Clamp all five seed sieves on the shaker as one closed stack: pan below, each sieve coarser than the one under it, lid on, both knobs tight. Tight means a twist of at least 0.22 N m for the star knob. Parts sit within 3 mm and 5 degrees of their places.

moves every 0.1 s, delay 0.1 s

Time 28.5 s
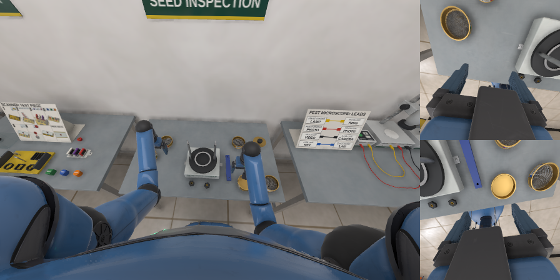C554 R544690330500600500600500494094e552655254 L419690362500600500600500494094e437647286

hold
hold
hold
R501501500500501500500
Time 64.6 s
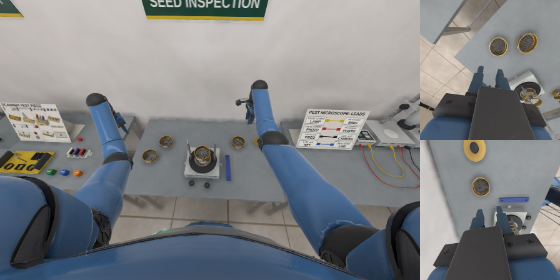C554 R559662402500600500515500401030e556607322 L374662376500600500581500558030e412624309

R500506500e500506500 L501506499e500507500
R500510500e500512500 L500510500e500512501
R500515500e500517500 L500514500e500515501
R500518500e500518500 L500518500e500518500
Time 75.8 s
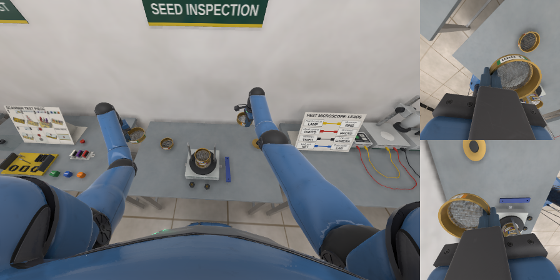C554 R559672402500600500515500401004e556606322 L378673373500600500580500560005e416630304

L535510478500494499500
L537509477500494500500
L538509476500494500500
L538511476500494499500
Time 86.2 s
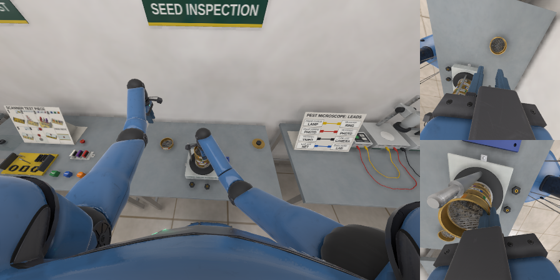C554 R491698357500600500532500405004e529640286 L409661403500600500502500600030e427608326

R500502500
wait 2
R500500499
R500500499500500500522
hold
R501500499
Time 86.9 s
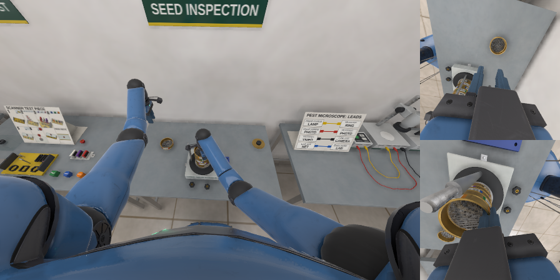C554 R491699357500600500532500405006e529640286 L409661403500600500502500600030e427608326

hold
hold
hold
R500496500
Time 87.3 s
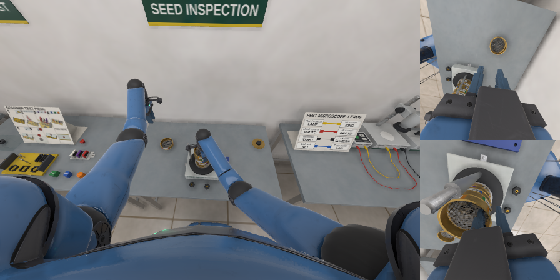C554 R491699357500600500532500405026e529640286 L409661403500600500502500600030e427608326

R500490499
R500483497
R501478493500500500505
R502479479
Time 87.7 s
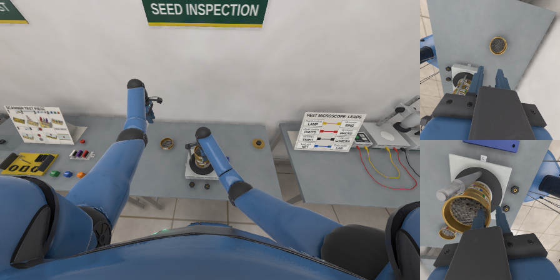C554 R491693355500600500532500405026e529641285 L409662403500600500502500600030e427608326

R505484466500499500506
R516493465500498499500
R527499471500497498504
R538501482500496498500
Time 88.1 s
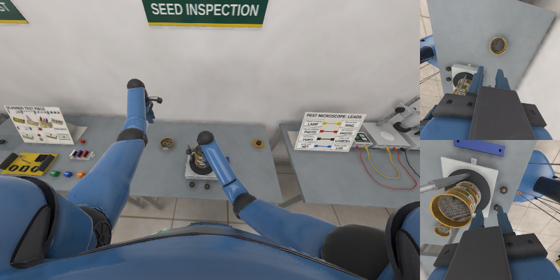C554 R496688343501600501534501406036e533646276 L409661403500600500502500600030e428608326

R545500493500495497504
R546499498501494497500
R544499499501494497504
R544498499501494496500
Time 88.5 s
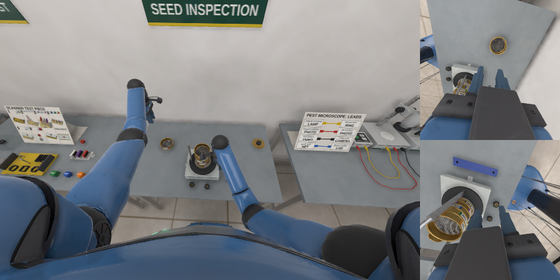C554 R515688339504600502541501409044e541651268 L409661403500600500502500600030e427608326

R544497500501493496503 L500499499
R543495508502492496500
R540493518503492496500
R536490525504491495500
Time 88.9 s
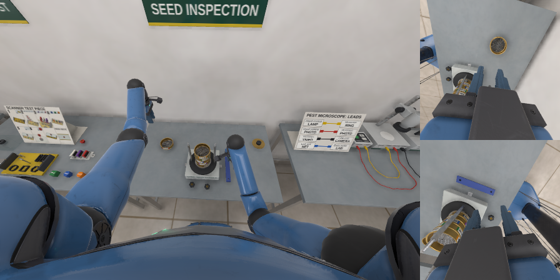C554 R534686342509599506551501414047e547653265 L409661404500600500502500600030e427608326

R534489529504491495505
R532488530504490495500
R532487530504490495503
R533486529504490495500
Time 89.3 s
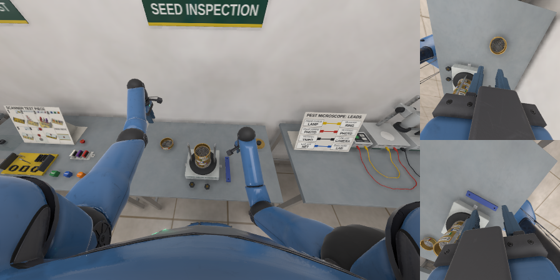C554 R549682354514598513564501423055e550651271 L409661403500600500502500600030e427608326

R534486529504491495500
R534487529505491495500
R534487530505490495504
R534488531504490496500
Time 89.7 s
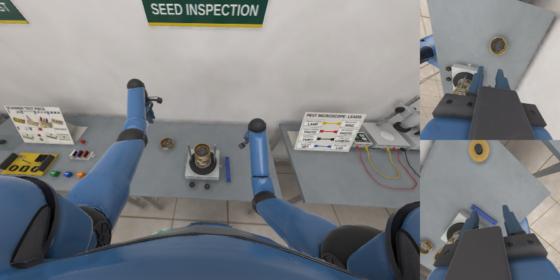C554 R564676368518596522574501433059e553648279 L409661403500600500502500600030e427608326

R532488532504491496500
R529489533505491497500
R527490535505490497500
R525489536504490497500
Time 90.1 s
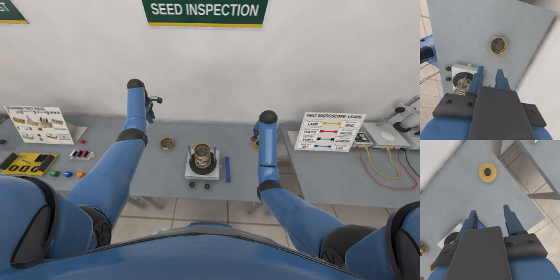C554 R580671384520593531585500447059e559641290 L409661403500600500502500600030e427608326

R523488537505491498503
R522488537505491498500
R523488536505490498504
R523488536505490498500
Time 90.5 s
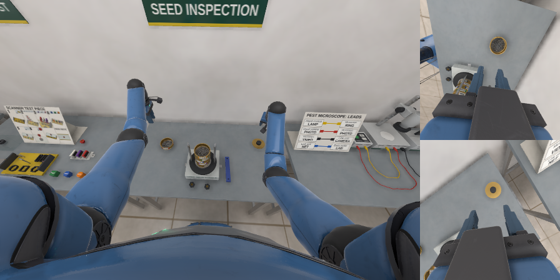C554 R589666399518590539591500458060e564634299 L409661403500600500502500600030e427608326

R523488534504491499500
R521489529504492499500
R516492522504494499500
R511495514502496499500
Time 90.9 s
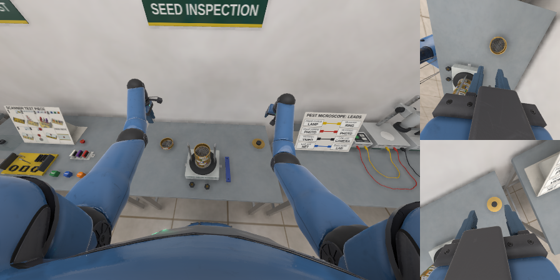C554 R600661414514587547596500471063e572622310 L409661403500600500502500600030e427608326

R506497508501497499500
R502498504
R500499501
hold
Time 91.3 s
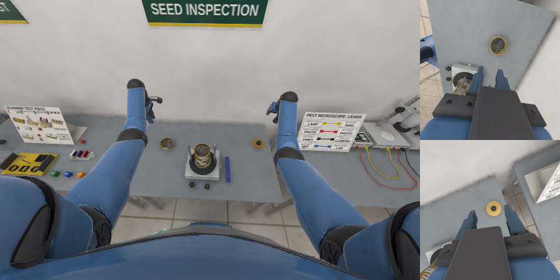C554 R602661416513587548597500474063e573619311 L409661403500600500502500600030e427608326

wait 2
R500502500 L500502500
R500505500e500505499 L500506500e500504500
R500509499e500511499 L500510499e500510500
R500514499e500515499 L500513499e500515500
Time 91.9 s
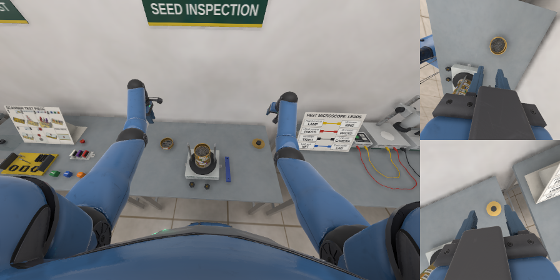C554 R602661416513587548596500474063e573619312 L409662404500600500502500600030e427608326

R500517500e500518500 L500517500e500518500
R500521500e500521500 L500521500e500520500
R500524500e500522499 L500524500e500521500
R500525500e500522499 L500525500e500521500
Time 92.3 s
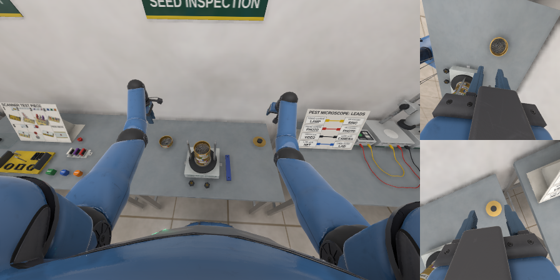C554 R602662416513587548596500474063e573620311 L409663403500600500502500600030e427609326

R500524500e500522499 L500523500e500521500
R500522500e500522499 L500522500e500521500
R500520499e500522499 L500521499e500521500
R500518499e500521500 L500519499e500521500
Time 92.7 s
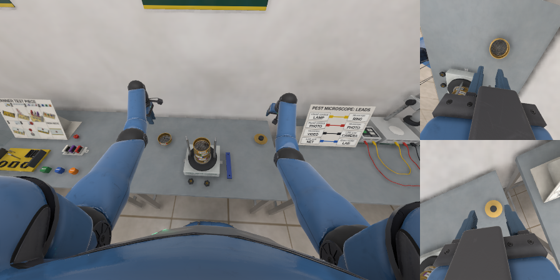C554 R602663416513587548596500474063e573619311 L409664403500600500502500600030e427608326

R500519500e500521500 L500519500e500521500
R500521500e500521500 L500520500e500521500
R500522500e500521500 L500521500e500521500
R500522500e500521499 L500522499e500521500
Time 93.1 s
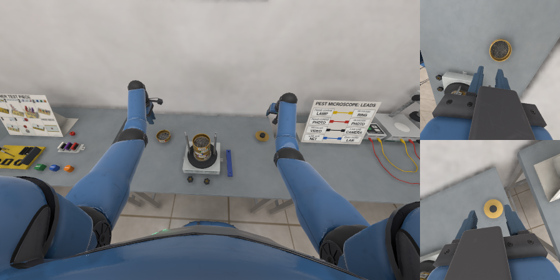C554 R602662416513587548596500474063e573619311 L409663403500600500502500600030e427608326

R500520500e500521499 L500520499e500520500
R500518499e500521500 L500518500e500520500
R500519499e500521500 L500519500e500520500
R500519500e500520500 L500520500e500520500
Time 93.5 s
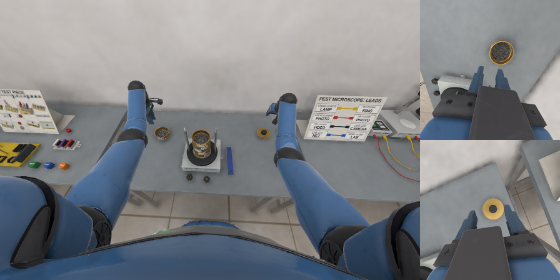C554 R602663416513587548596500474063e573621311 L409663403500600500502500600030e427609326

R500520500e500521500 L500521500e500520500
R500521500e500521500 L500521500e500521500
R500521500e500521499 L500520499e500521500
R500520500e500521499 L500520499e500521500
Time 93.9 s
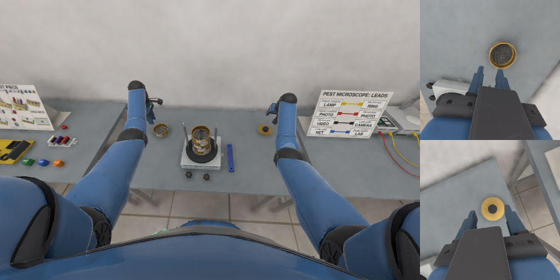C554 R602663416513587548596500474063e573620311 L409664403500600500502500600030e427609326

R500519499e500521500 L500520499e500521500
R500519499e500521500 L500519500e500520500
R500520500e500521500 L500519500e500520500
R500521500e500521500 L500521500e500521500
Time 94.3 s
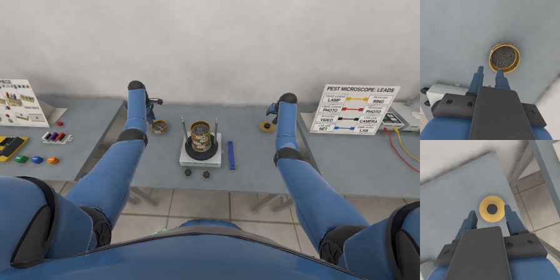C554 R602662416513587548596500474063e573619311 L409663403500600500502500600030e427608326

R500521500e500521500 L500521500e500521500
R500521500e500521500 L500521500e500521500
R500520500e500521500 L500520499e500521500
R500517500e500521500 L500518499e500521500
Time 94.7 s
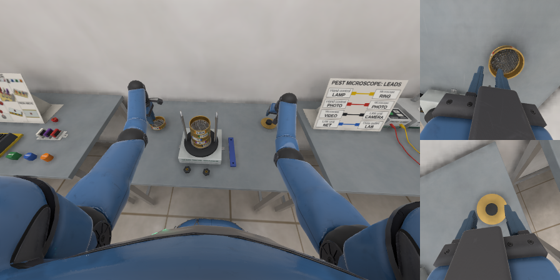C554 R602663416513587548596500474063e573619311 L409663403500600500502500600030e427608326

R500513499e500521500 L500514500e500520500
R500510499e500515500 L500509500e500514500
R500506500 L500505500
R500502500
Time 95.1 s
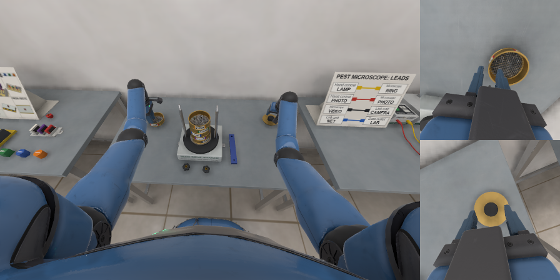C554 R602661416513587548596500474063e573619311 L409662403500600500502500600030e427608326

L500501499
hold
hold
hold
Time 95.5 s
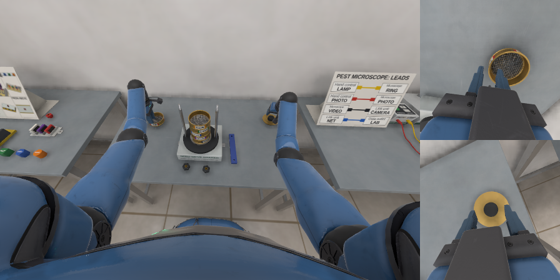C554 R601661416513587548596500474063e573619311 L409662403500600500502500600030e427608326

R500501500 L500502500
R500503500500500500503 L500503499500500500503
R500506501 L500506499
R500509502500500500494 L500511499500500500496
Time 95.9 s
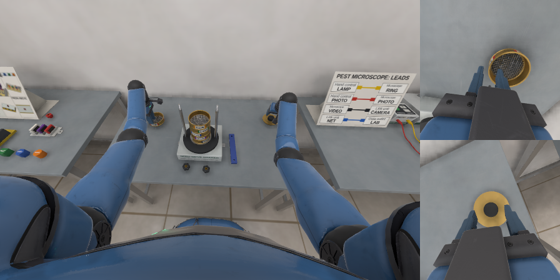C554 R601663416513587548596500474063e573619312 L409664403500600500502500600030e427608326

R501512503 L500515500
R501514504500500500489 L500517499500500500495
R501513503 L500515499
R501510502 L500512499
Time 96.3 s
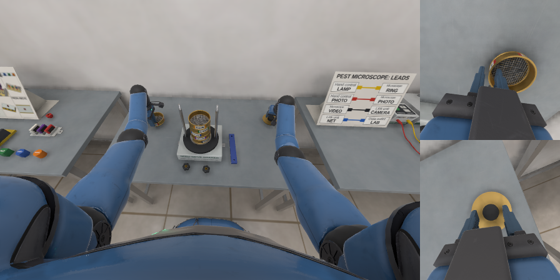C554 R602668418513587548596500474055e573618312 L409670403500600499502501600025e427608326

R501506501 L500507500
R500503501 L500504501
R500502501
R500500500501500500503
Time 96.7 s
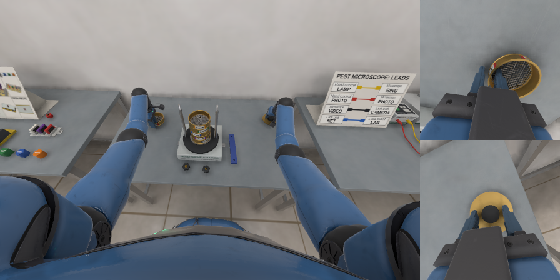C554 R602671419513587548596500474055e573616314 L409673403500600500502500600025e427608326

R500500499
R500500499500500500460 L500500499500500500475
R500499500500500500460
R500499500500500500460
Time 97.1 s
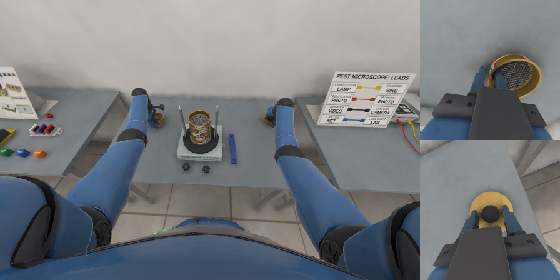C554 R602671419513587548596500474051e573617313 L409673403500600500502500600025e427608326

R500500500500500500460
R500500500500500500461
hold
hold
